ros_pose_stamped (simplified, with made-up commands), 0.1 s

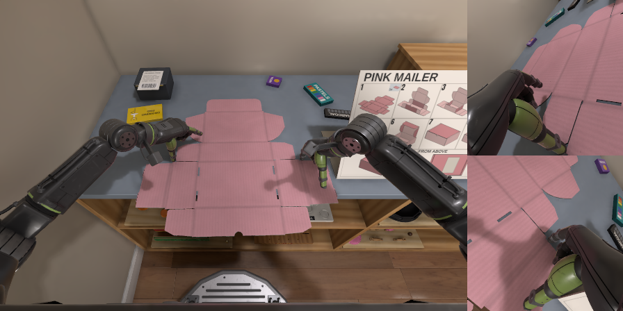R 439 -232 26, -23 -6 -97, 94 25 -24, 72, tips 15 -12 123, 16 106 123, 6 43 74, -10 40 66, -21 39 60. L 530 147 27, 19 -18 -97, -68 68 -26, 72, tips 14 12 123, 15 -105 124, 6 -44 74, -10 -40 66, -21 -39 59. Base. Head 0 54. Camera 94 -1 571, 59 0 -81, 0 -100 0
right_pose: {position: {x: 0.4388, y: -0.2323, z: 0.0256}, orientation: {x: -0.604, y: -0.789, z: 0.095, w: 0.071}}
right_gripper: {position: 0.0719}
right_thumb: {thumb_x: 0.0151, thumb_y: -0.0123, thumb_z: 0.1230}
right_index: {index_x: 0.0156, index_y: 0.1059, index_z: 0.1231}
right_middle: {middle_x: 0.0061, middle_y: 0.0432, middle_z: 0.0744}
right_ring: {ring_x: -0.0099, ring_y: 0.0399, ring_z: 0.0661}
right_little: {little_x: -0.0210, little_y: 0.0387, little_z: 0.0598}
left_pose: {position: {x: 0.5303, y: 0.1469, z: 0.0267}, orientation: {x: -0.379, y: 0.916, z: -0.122, w: 0.052}}
left_gripper: {position: 0.0720}
left_thumb: {thumb_x: 0.0145, thumb_y: 0.0124, thumb_z: 0.1229}
left_index: {index_x: 0.0149, index_y: -0.1054, index_z: 0.1236}
left_middle: {middle_x: 0.0061, middle_y: -0.0438, middle_z: 0.0744}
left_ring: {ring_x: -0.0101, ring_y: -0.0403, ring_z: 0.0664}
left_little: {little_x: -0.0212, little_y: -0.0393, little_z: 0.0593}
base: {forward: 0.0000, left: 0.0000, turn_left: 0.000}
head: {pan: -0.002, tilt: 0.940}

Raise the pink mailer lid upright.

right_pose: {position: {x: 0.4339, y: -0.2339, z: 0.0257}, orientation: {x: -0.603, y: -0.789, z: 0.097, w: 0.074}}
right_thumb: {thumb_x: 0.0149, thumb_y: -0.0119, thumb_z: 0.1231}
right_index: {index_x: 0.0158, index_y: 0.1051, index_z: 0.1234}
right_middle: {middle_x: 0.0061, middle_y: 0.0439, middle_z: 0.0749}
right_ring: {ring_x: -0.0098, ring_y: 0.0395, ring_z: 0.0668}
right_little: {little_x: -0.0210, little_y: 0.0387, little_z: 0.0602}
left_pose: {position: {x: 0.5251, y: 0.1462, z: 0.0262}, orientation: {x: -0.379, y: 0.916, z: -0.122, w: 0.049}}
left_gripper: {position: 0.0724}
left_thumb: {thumb_x: 0.0159, thumb_y: 0.0129, thumb_z: 0.1230}
left_index: {index_x: 0.0148, index_y: -0.1057, index_z: 0.1242}
left_middle: {middle_x: 0.0061, middle_y: -0.0438, middle_z: 0.0743}
left_ring: {ring_x: -0.0101, ring_y: -0.0405, ring_z: 0.0663}
left_little: {little_x: -0.0209, little_y: -0.0393, little_z: 0.0593}
head: {pan: -0.005, tilt: 0.939}
